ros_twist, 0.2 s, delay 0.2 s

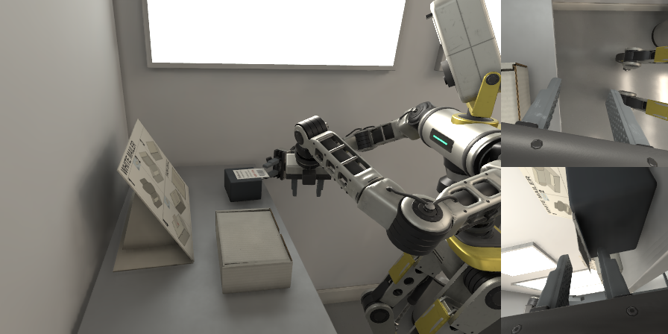R 565 -231 75, 59 81 0, 0 0 -100, 31. L 460 58 147, -9 -40 -91, -100 6 7, 52. Base. Camera 589 863 551, 3 -92 -39, -100 -4 3

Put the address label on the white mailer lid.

right_twist: {linear: {x: 0.003, y: -0.001, z: -0.001}, angular: {x: 0.00, y: 0.00, z: 0.00}}
right_gripper: {position: 0.031}
left_twist: {linear: {x: 0.000, y: 0.000, z: 0.000}, angular: {x: 0.00, y: 0.00, z: 0.00}}
left_gripper: {position: 0.052}
cmd_vel: {linear: {x: 0.000, y: 0.000}, angular: {z: 0.00}}
